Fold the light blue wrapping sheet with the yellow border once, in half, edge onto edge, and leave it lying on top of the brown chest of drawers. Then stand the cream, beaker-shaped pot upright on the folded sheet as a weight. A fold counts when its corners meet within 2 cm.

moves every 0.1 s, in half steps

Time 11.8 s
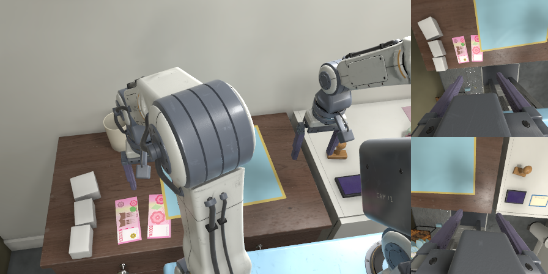C550 R565683389500600500599500514080e584574335 L470677363500600500599500514080e496571309

R498500500 L498502500
R500500500 L509506507
R506500503 L525512522
R513500508 L551524541
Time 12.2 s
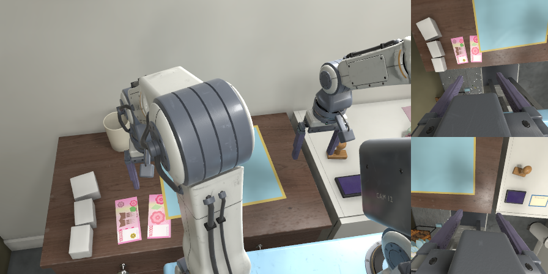C550 R566683389500600500599500514080e585574335 L472678365500600500599500514080e496571310

R521500511500498500500 L573534560500498500496
R524498513 L591540575
R526498514 L602544582500498500488
R528498516500498500500 L609548587500498500500
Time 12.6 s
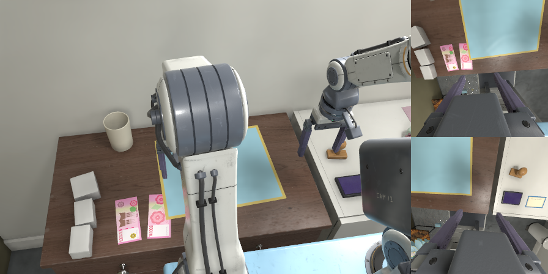C550 R570683391500600500599500515080e586574335 L486684376499600499599501515068e496573319

R530498516500496498500 L611548590502498500491
R530498516 L611550590
R530498514 L611548590502498500492
R530498514500498500500 L611548590
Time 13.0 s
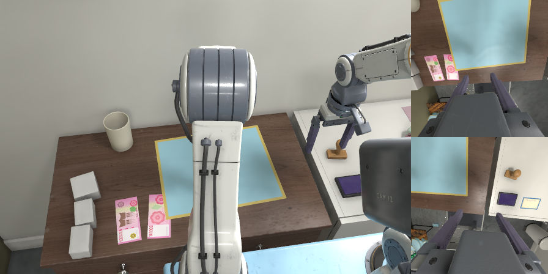C550 R575683393500600500599500517080e587574337 L502690389498600500599502516051e501578334

R530498516 L611548590500496498491
R530498516500498500500 L611548588
R528498516500498500500 L611550590500496498491
R528498516500496498500 L611550590
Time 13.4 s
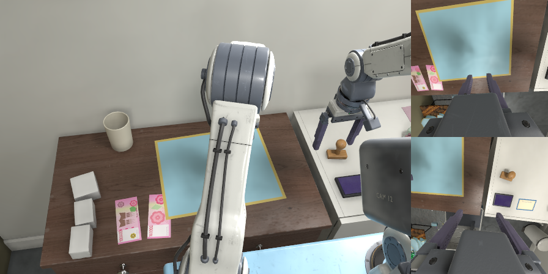C550 R580682396500600500598500518080e588574338 L523699405498600499598502518033e510587348

R528498514 L611550590502498500495
R525498511 L607558587502498500500
R515498508500498500500 L600570580
L585582570
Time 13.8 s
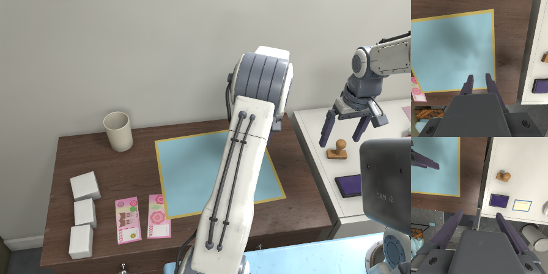C550 R584682398500600500598500519080e590575339 L540708418497600499598503519028e520600361

L569588556
L551588541
L536584531
L523576521
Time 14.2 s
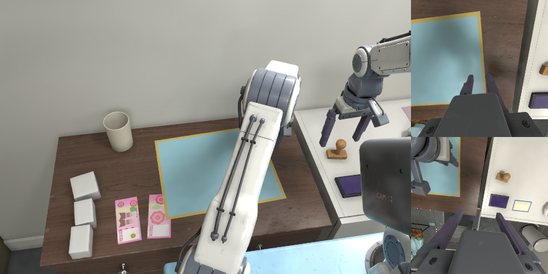C550 R584682398500600500598500520080e590575339 L549722425498600499598503519028e527615369

L516566516
L511550510
hold
hold
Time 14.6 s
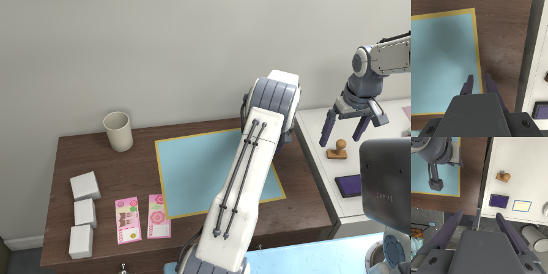C550 R584682398500600500598500520080e590575339 L551730427498600499598502519028e529623372

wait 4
R496500499
L496500499
hold
hold
hold
L498504500
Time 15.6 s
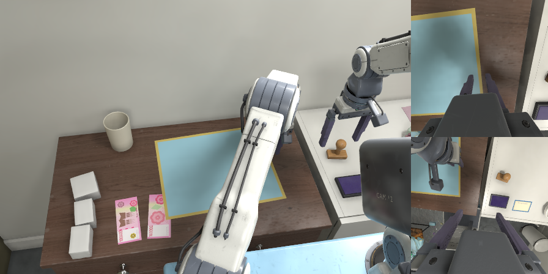C550 R584682398500600500598500520080e590575339 L551730427498600500598502519028e529623372

L498520500
L498538500
L498548500
L498544500500498500500
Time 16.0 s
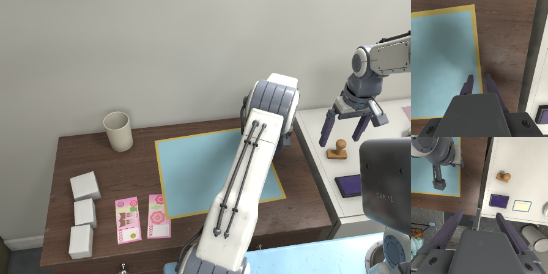C550 R584682398500600500598500520080e590575339 L551734427498600500598502519028e530626373

L498530500
L498516500
L498512500500500500494
R498502500
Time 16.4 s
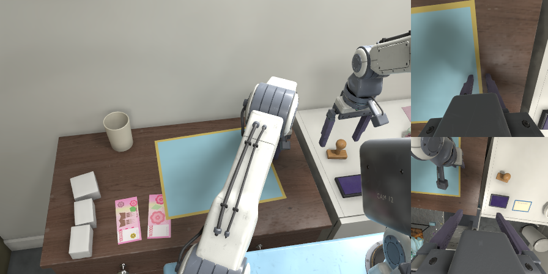C550 R584682398500600500598500520080e590575339 L551737427498600500598502520025e530628373

hold
hold
L498512498500500500495
hold
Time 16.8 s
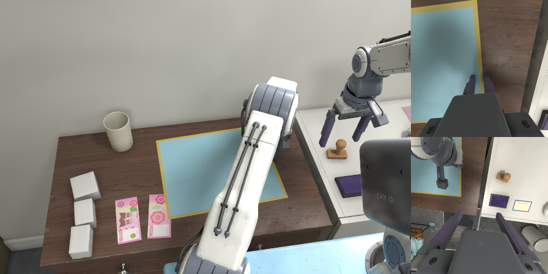C550 R584682398500600500598500520080e590575339 L551737427498600500598502520018e530628373

L498512498500500500491
L498512498500500500491
L498512498500500498497
hold
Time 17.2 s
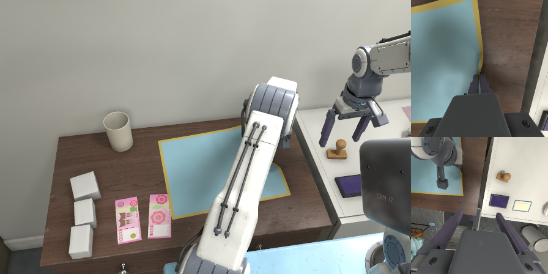C550 R584682398500600500598500520080e590575339 L550737427497600500598503520004e530628373

hold
L501512496500500500495
hold
hold
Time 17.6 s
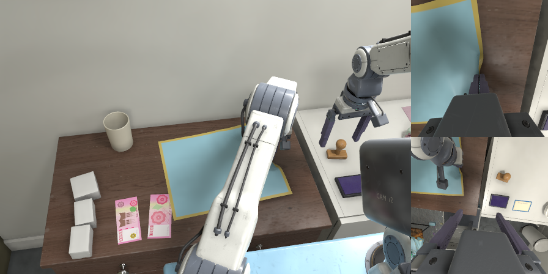C550 R584682398500600500598500520080e590575339 L551737427497600500598503520002e530628373

hold
hold
hold
L497498496499500492500
L495480495502500486500
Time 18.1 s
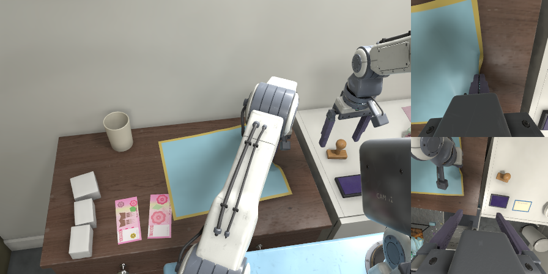C550 R584682398500600500598500520080e590575339 L551737427499600500598501520002e530627373

L490458497503500474500
L488436498507500467500
L484430498508500459500
L480432495508500455500
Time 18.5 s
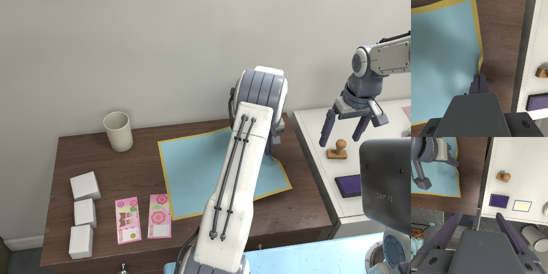C550 R584682398500600500598500520080e590575339 L549727426517599503597483519001e523618372

L476434495510500453500
L474436495510500453500
L473438494510500453500
L469438494510500453500
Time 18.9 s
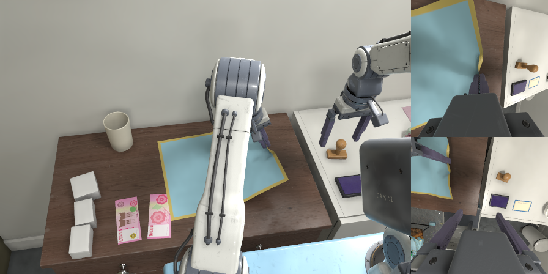C550 R584682398500600500598500520080e590575339 L545717425541591508589458518001e512608369

L467440493508500453500
L465438493510502453500
L463438493511502451500
L457438492511500451500
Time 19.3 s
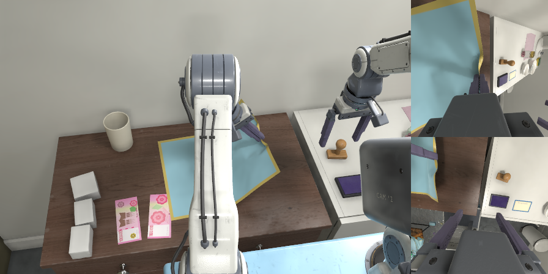C550 R584682398500600500598500520080e590575339 L539707424563576512575435515001e501604367

L449436491511500451500
L441438490510500455500
L437444488509500461500
L441458488506500471500
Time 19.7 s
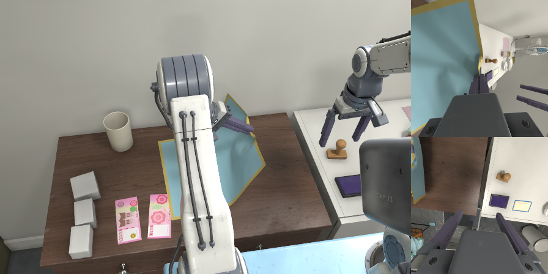C550 R584682398500600500598500520080e590575339 L532698423578560516559420512001e489604366

L459474490505500480500
L476488495
hold
hold
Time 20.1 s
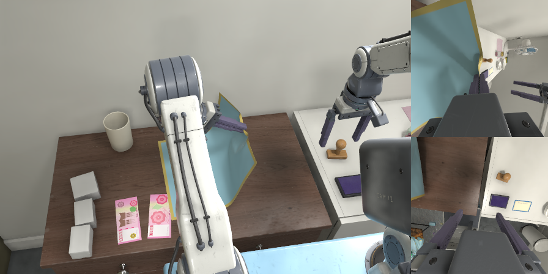C550 R584682398500600500598500520080e590575339 L527695422583553517552415510001e484605365

hold
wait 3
R477502491503498496494
R456504480505494491482
R424506466510488487500
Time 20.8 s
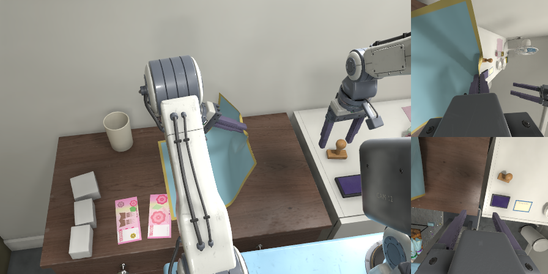C550 R580682397503600502598497521062e589575338 L527695422583553517552415510001e484605365

R401506454514482484487
R382508448518478486500
R372508445522474489488
R366510444525474493500
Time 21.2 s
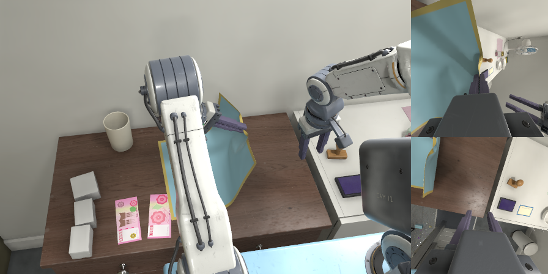C550 R562683389510599513594486532037e583573332 L527695422583553517552415510001e484605365

R364510443526474499487
R362514445524476503500
R362520447521478509488
R359530453519482511500
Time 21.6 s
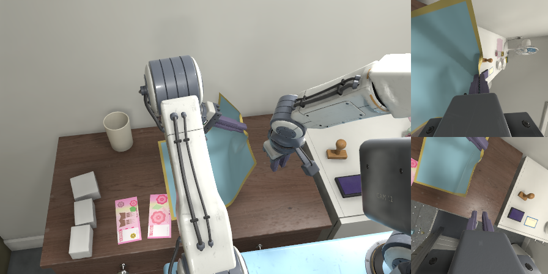C550 R541686380507596527589482542012e577574328 L527695422583553517552415510001e484605365

R360540457516486514488
R361552465512492516500
R363562471508496517500
R366574478506502517500
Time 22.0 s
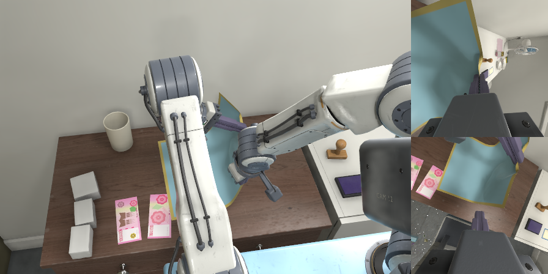C550 R519694375498594534588486545000e564578330 L527695422583553517552415510001e484605365

R371582483504506519500
R384594491502512518500
R399606499497516520500
R426620510494524517500
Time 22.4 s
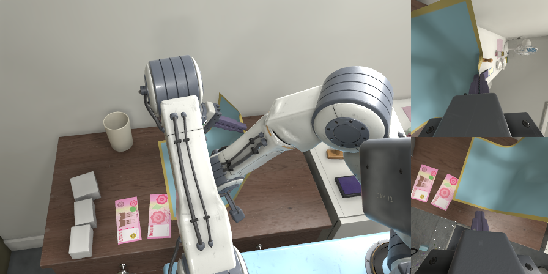C550 R500709373491593535592494539000e546588334 L527695422583553517552415510001e484605365

R451628520490528515500
R475618523490528511500
R487602524491524507500
R493580521494518503500
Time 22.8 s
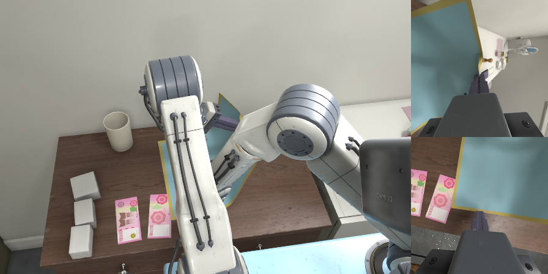C550 R496727377491594532597501526000e534601341 L527695422583553517552415510001e484605365

R496566518496510499500
R496556514498506498500
R496546512499504496500
R497532508
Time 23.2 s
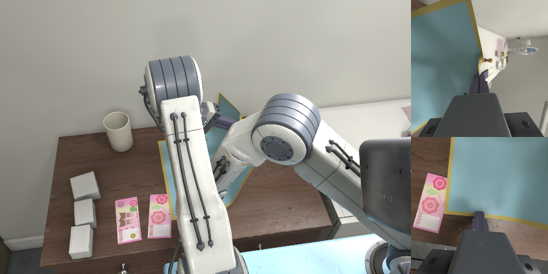C550 R496736379493595530598500522000e530609344 L527695422583553517552415510001e484605365

hold
hold
L498502500
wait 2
L476502497
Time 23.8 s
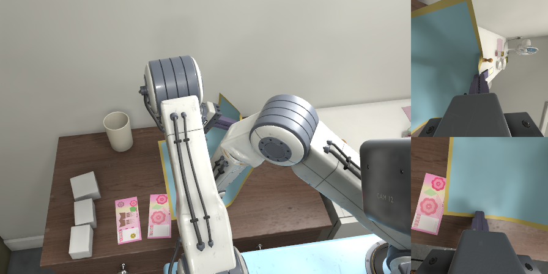C550 R496736379494595530598500521000e529610345 L527695422583553517552415510001e484605365

L452504494
L422508494
L404514495
L393520498
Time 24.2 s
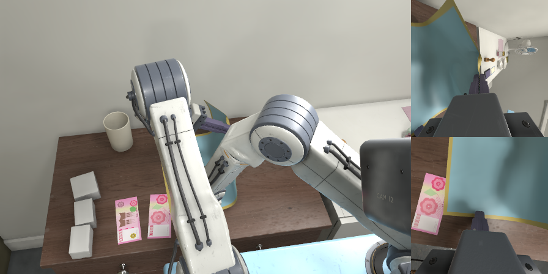C550 R496736379493595530598500521000e529610345 L517696421583553517552415510001e479607365

L391526498
L394536496
L396544492498498500500
L399554484497498504500
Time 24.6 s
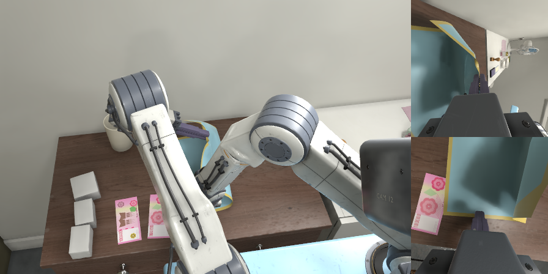C550 R496736379493595530598500521000e529610345 L498702420583553517552415511001e469613365

L402560477497498508500
L409566468498500514500
L417572461498500516500
L427582460498500518500
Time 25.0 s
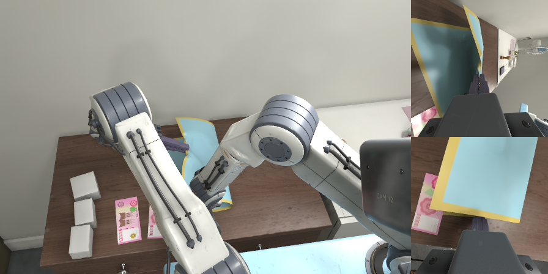C550 R496736379493595530598500521000e529610345 L484712415579558517557419512001e460620364

L438588463496500518500
L453584474496500518500
L468570484496500516500
L481546493
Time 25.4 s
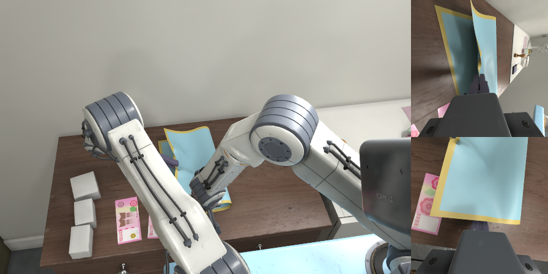C550 R496736379494595530598500521000e529610345 L477725411574566515564425513001e456625364

hold
hold
hold
L498502500
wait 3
L496504499501500490500
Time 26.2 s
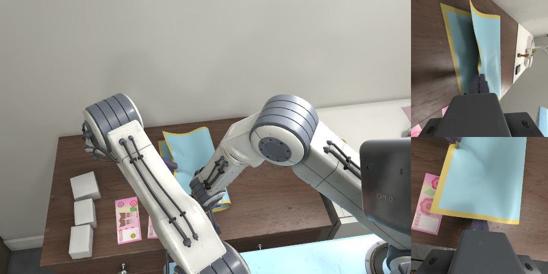C550 R496736379494595530598500521000e529610345 L476726411573567515565426514001e455627364

L494508499505500480500
L490512499506500471500
L490514499509498465500
L488514496509498463500
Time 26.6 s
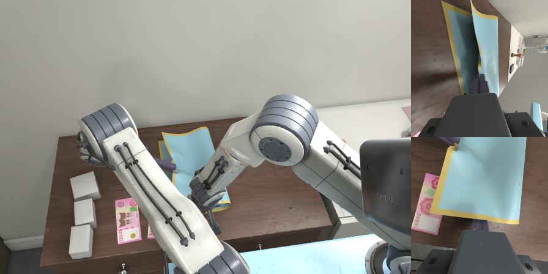C550 R496736379493595530598500521000e529610345 L475728411581557517556418512001e451635364

L490514497509498463500
L488512496509500465500
L490510499506500469500
L492508499505500478500
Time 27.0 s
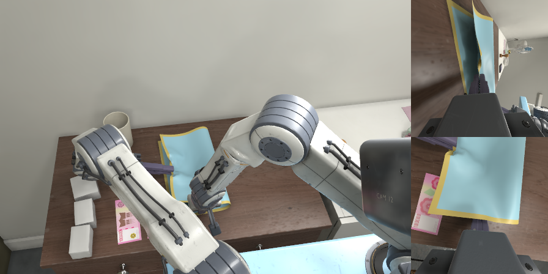C550 R496736379493595530598500521000e529610345 L474729410590539519538408508001e446648363

hold
hold
hold
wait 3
L498504502
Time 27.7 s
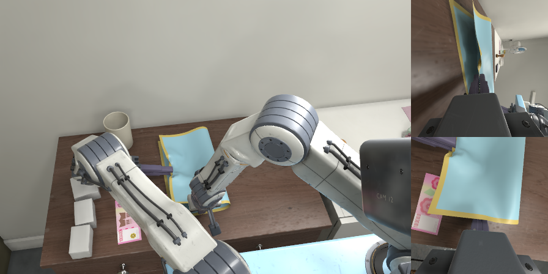C550 R496736379494595530598500521000e529610345 L473730410592534520534406507001e446652362

hold
hold
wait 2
L494510499
R500508500 L490516497
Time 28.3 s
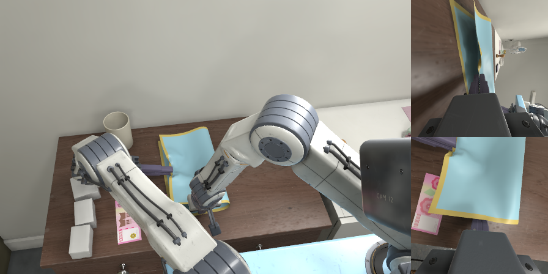C550 R496736379494595530598500521000e529610345 L473730410592534520534406507001e446653362

R501500490 L490516497
R503488478
R505464464 L496504499500498500500
R502436458 L498502500
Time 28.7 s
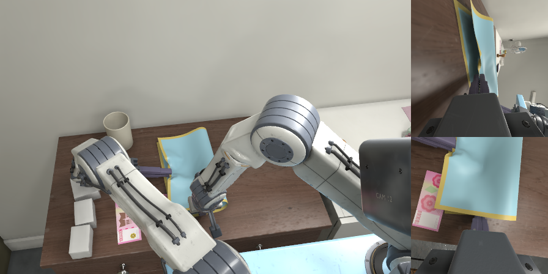C550 R496734376494595530598500521000e529608343 L472732410592534520534406507001e445655362

R492414469
R484406486
R473418506
R469438520
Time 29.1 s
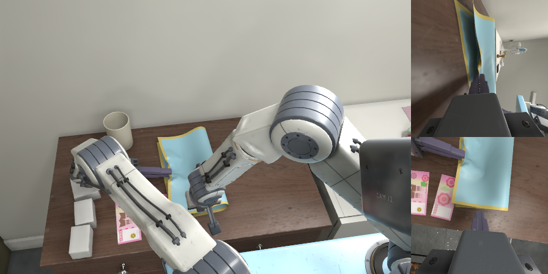C550 R494720373493595531598500521000e535599338 L472732410592534521534406507001e445655362

R475464519
hold
hold
hold
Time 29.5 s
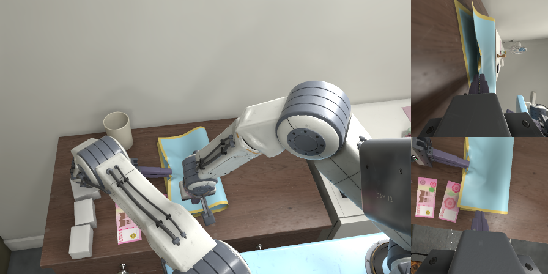C550 R492716376494595530598500521000e536598338 L472732410592535521534406507001e445654362

hold
hold
hold
R498502502
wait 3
R498502500
hold
hold
R501502506501492496500 L500502500
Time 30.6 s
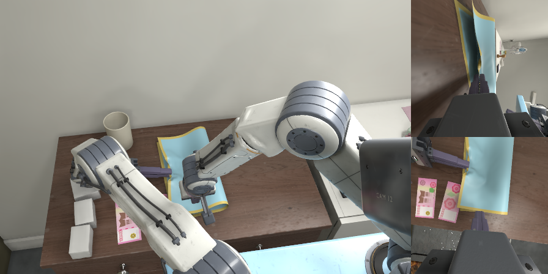C550 R492716376494595530598500521000e536598338 L472732410592535521534406507001e445655362

R504500515499486492500 L502502498
R511500526498476486500 L504502499500498500500
R514498532498468482500 L504500497
R517500539497460479500
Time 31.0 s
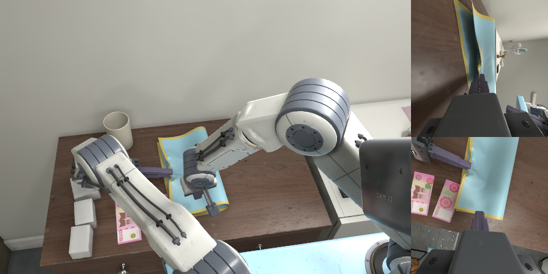C550 R494716380497596529594493534000e537598340 L473732410591535521534406508001e445654362

R518498543497458479513 L502502498500498498500
R518500545495456479500
R520498545493456479517
R518498545491454479500
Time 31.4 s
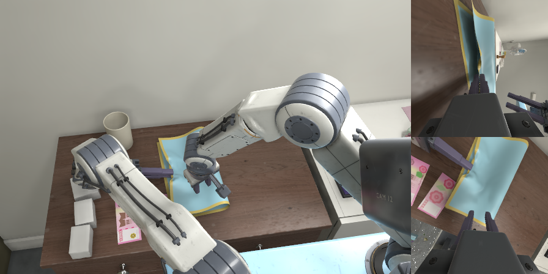C550 R497715387501597526581484556026e538600345 L474732410591534522533406508001e445653362

R518498545490454481514
R518498545490454483500
R518500545490454485513
R518498545488454486500
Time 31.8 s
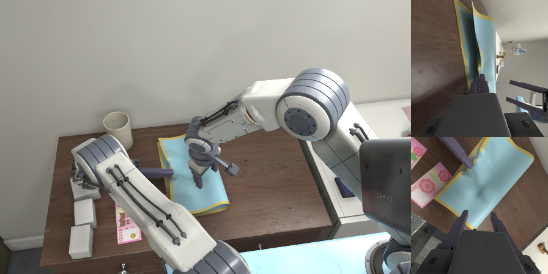C550 R500715393504598521565481573053e539601350 L474732410591534522533406508001e445653362

R518498545487454488513
R518498543487452490500
R516500543487452490513
R516500543487452492500
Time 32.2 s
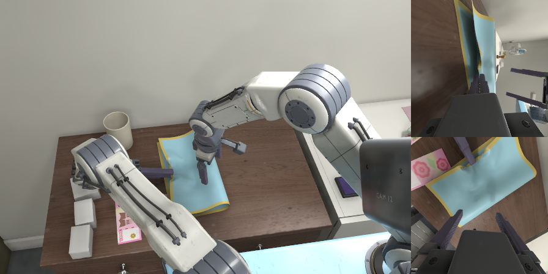C550 R503714401506599515540484590079e541603355 L474732410591534522533406508001e445653362

R515502542487452494500
R512504544486452496500
R510510544486452498500
R507514541486452500500
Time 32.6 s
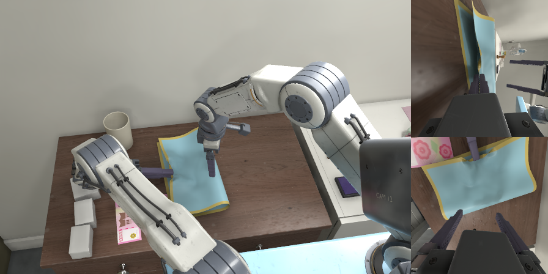C550 R505715407505599509517490598079e543607361 L474732410591534522533406508001e445653362

R507516539486452502500
R503520537488452502500
R499524534489454505500
R498528532491462505500
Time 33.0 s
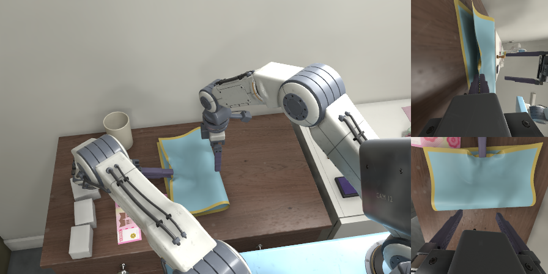C550 R506718414502600502488498599079e545612367 L474732410591534522533406508001e445653362

R496530530494472503500
R497522522
R496514512
hold
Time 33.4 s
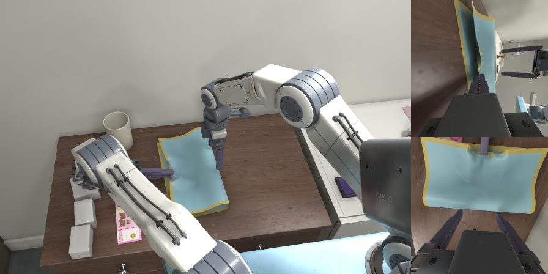C550 R506722417500600500479500598079e545617371 L474732410591534522533406508001e445653362

hold
hold
R500516500500498500500
R502530500
R504546501500496500500
